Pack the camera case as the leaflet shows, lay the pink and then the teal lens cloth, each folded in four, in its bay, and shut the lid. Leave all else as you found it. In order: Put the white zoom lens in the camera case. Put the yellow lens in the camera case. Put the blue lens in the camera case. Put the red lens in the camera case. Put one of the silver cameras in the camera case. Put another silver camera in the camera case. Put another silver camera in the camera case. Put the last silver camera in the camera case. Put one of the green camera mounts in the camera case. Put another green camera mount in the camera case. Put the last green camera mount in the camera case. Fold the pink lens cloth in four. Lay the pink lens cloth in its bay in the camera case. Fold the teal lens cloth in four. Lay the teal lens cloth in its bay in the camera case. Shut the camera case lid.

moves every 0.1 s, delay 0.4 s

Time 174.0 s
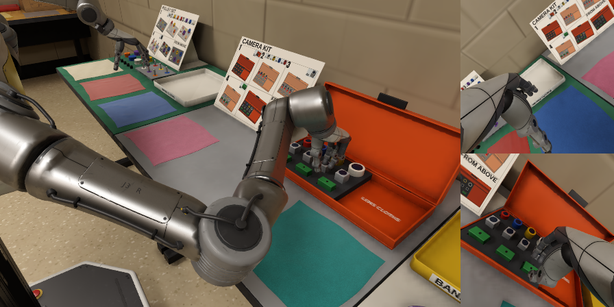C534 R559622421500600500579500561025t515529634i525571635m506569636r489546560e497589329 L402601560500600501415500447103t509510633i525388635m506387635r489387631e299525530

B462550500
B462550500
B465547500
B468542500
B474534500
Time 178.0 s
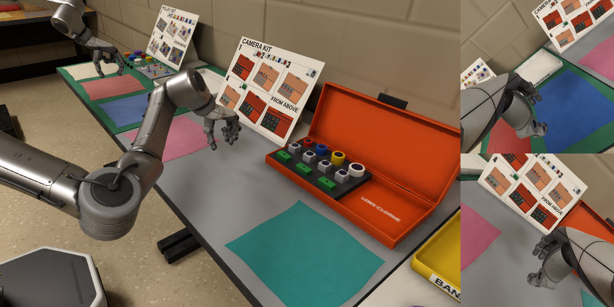C534 R489624455501600500579499561040t514523634i525579635m506579636r490543571e445596356 L386608553500600501418500442044t513481634i526421636m506420635r489457571e286532566

R475504517 L538508469501498499500
R475505518501500501500 L539509469
R476507517 L537513470
R477510516 L535517471500499500500
R478512514 L531522471
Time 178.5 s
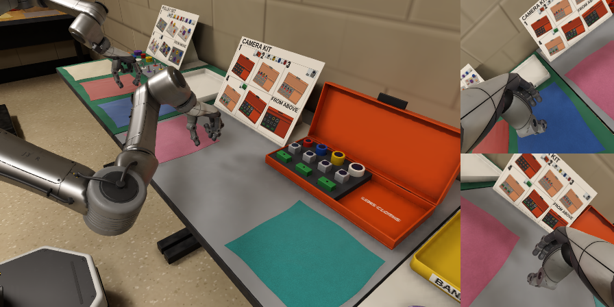C534 R476627464501600500579499561040t514523634i525579635m506579636r490543571e444601363 L406613537499600501420500440039t514477634i526422635m506422635r489456572e315537567

R481513513 L528526471
R484513511 L524528474
R488514508e496507508 L521529477
R492513504e497505504 L515529483
R496512501 L508528490
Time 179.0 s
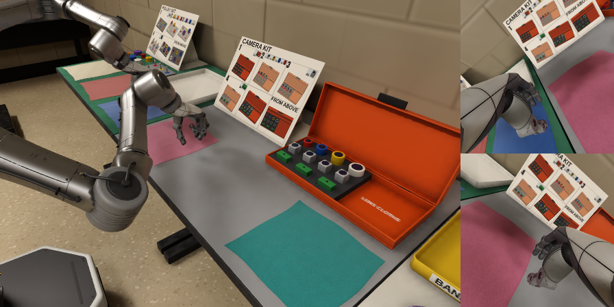C534 R466632472500600501579500561040t514523634i525579635m506579636r490543571e442606369 L423622523499600501421500438039t514477634i526422635m506422635r489456572e336544562

R499509500 L502522497
R499506500 L499515499
R499503500 L499508500
hold
L499500500
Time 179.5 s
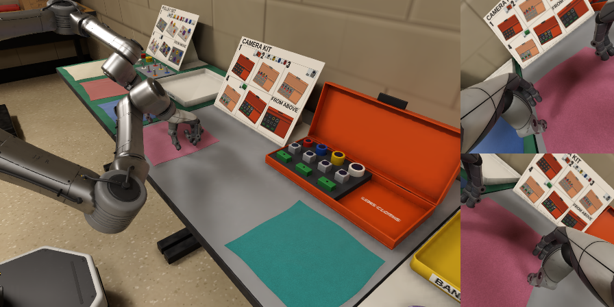C534 R462639475500600500579500561040t514523634i525579635m506579636r490543571e439610372 L432637514499600501421500439039t514477634i526422635m506422635r489456572e350555554

hold
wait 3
R499499500 L498499501
R499499501
hold
hold
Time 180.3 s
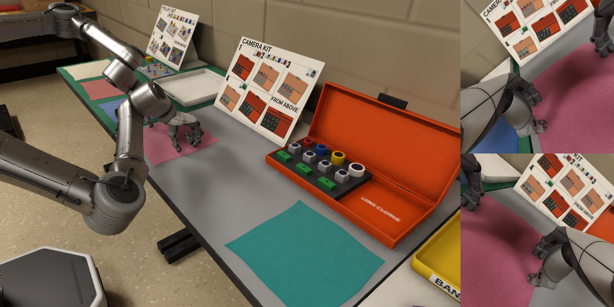C534 R462641475500600501579500561040t514523634i525579635m506579636r490543571e439611372 L432640514500600501421500439039t514477634i526422635m506422635r489456572e351558554

hold
R499500499 L499501500
R499503499 L499503500
R499504499 L499504499
R499504500 L499503499
R499502500 L499502500
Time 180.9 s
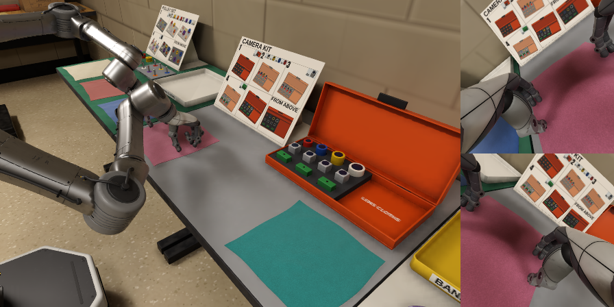C534 R462641475500600501579500561040t514523634i525579635m506579636r490543571e439611372 L432640515500600501421500439039t514477634i526422635m506422635r489456572e351558554

R499503499 L499502500
Rm501500500 Lm501499500
hold
hold
R500502500 L499503500
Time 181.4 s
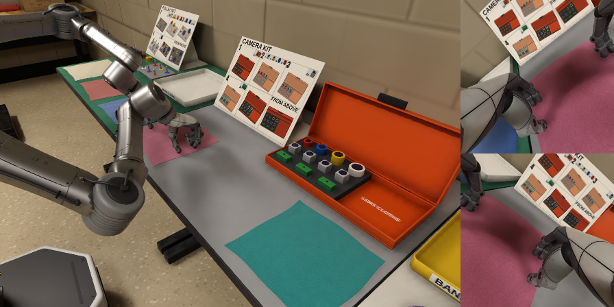C534 R462642475500600501579499561040t514523634i525579635m506579635r490543571e438611372 L432642515500600501421501439039t514477634i526422635m506422635r489456572e351559554

Li500499500
Rm500501500 Lm500499501
R499502499
Lt500499501
Lm500498501
Rt501504500i500497500m500497500 L499502500t500497500i500503500m500503500
Rt501505500i500495500m500496500 Lt501494500i500504500m500505500
Rt501505500m500496500 Li500504500
Rt501505500i500495500m500496500 Lt501495500i500504500m500504500
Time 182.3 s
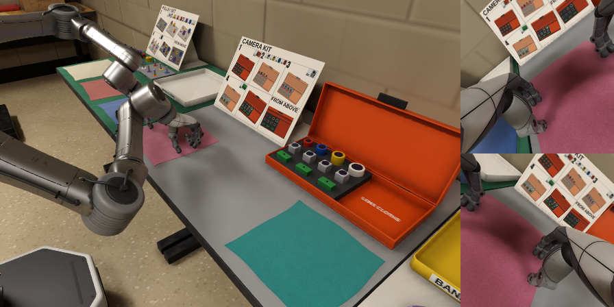C534 R462642475500600501579500561040t514523634i525579635m507579635r490543571e438611372 L432642515500600501421501439039t514478634i526422635m507422635r489456572e351559554

Rt501505500i500495500m500496500 L499501500t501495500i500504500m500505500
Ri500495500m500496500 Lt501495500i500504500
Rt501505500i500495500m500496500 L499502500t501495500i500504500m500505500
Rt501505500i500495500m500496500 Lt501495500i500504500m500505500
Rt501505500i500495500m500496500 Lt501495500i500505500m500505500
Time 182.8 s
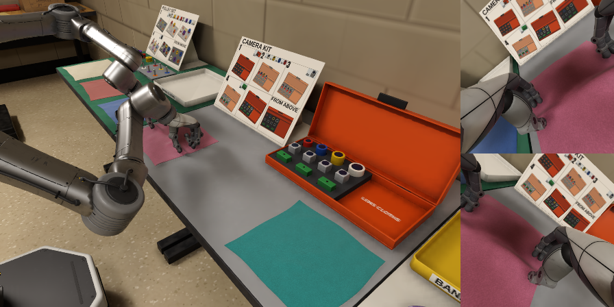C534 R462642475500600501579500561031t515527634i526574635m507574635r490543571e438611372 L432642515500600501421500439030t515473634i526426635m507427635r489456572e351559554

Rt501505500i500495500m500496500 Lt501495500i500505500m500505500
Rt501505500i500495500m500496500 Lt501495500i500505500m500505500
Rt501505500i500495500m500496500 Lt501495500i500505500m500505500
Rt501505500i500494500m500496500 Lt501495500i500505500m500505500
Rt501505500i500494500m500496500 Lt501495500i500505500m500505500
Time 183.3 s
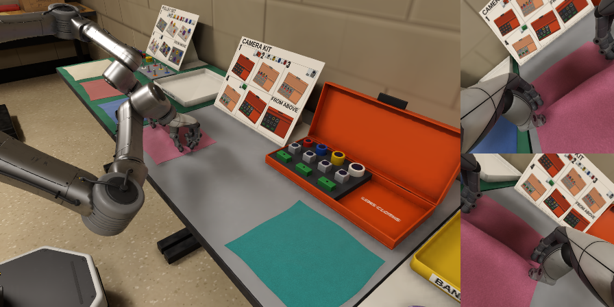C534 R462642475500600501579500561017t516533634i526566636m507567635r490543571e438611372 L431642515499600501421500439016t516467635i526433635m507435635r489456572e351559554

Rt501505500i500494500m500495500 L499501500t501494500i500505500m500505500
Rt501506500i500493499m500495500 Lt501493500i500505500m500505500
Rt501505499m500495500 Lt501495499i500506499m500506499
Rt500502499m500494500 Lt501497499i500506499
Ri499497499m499494499 Lt503479493i497508497m498509495r500500498
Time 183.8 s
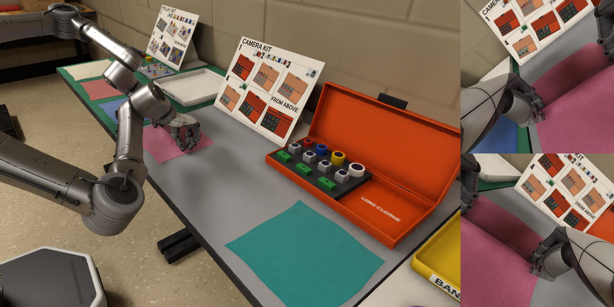C534 R462642475500600501579500561004t517540635i526558636m507561635r490543571e438611372 L431642515500600501421500439003t517461635i526440636m507442635r489456572e351559554

Rt501506498i498498499m499498499 Lt505464484i495514493m497515491r500500497
R499501499t503523492i496491496m499492495r500500498 L499501500t507453475i494519490m497520487r500500497
R499498499t505536484i494484493m499486491r500500497 L499498500t506455476r500500497
R500494499t506543478i493479490m498482489r500500497 L499495500t506456476r500500497
R500490499t505540478r500500497 L499491500t506457476r500500497
